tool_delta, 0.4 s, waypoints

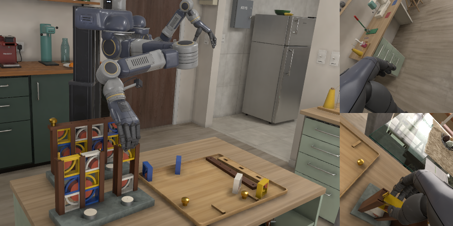R -105 408 1007, -2 100 4, 63 4 -78, 15, tips 15 34 125, 23 65 125, 4 65 123, -12 79 121, -26 87 109. L 200 160 1934, 0 100 0, -100 0 9, 96, tips 15 12 123, 21 -106 124, 4 -106 125, -13 -107 122, -28 -104 102. Base. Camera 604, 2 28 96, 100 -7 0

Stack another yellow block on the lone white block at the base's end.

R499502553500500500485t500514496i499493498m500494498r500499500l500500500 L500500500t500500500 B500500500
